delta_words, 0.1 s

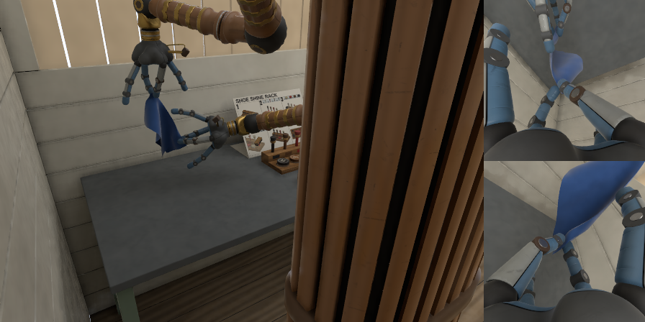R -234 441 1146, -97 17 -16, -16 -1 99, 0, tips 0 -11 182, 116 0 176, 0 7 183, -116 0 177. L -302 251 1103, -4 100 7, 71 8 -70, 1, tips 0 -5 177, 120 0 176, 0 -25 176, -116 0 177. Base. Camera 640, -1 42 91, 100 1 0

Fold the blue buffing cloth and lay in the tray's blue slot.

R right 8 up 1 away 1 tipaway 1 ccw 4 tipright 2t500518490i499500501m500479489r500500500 L left 1 down 5 near 6 ccw 1 close 1t500497498i500500500m499508496r499500500 B500500500
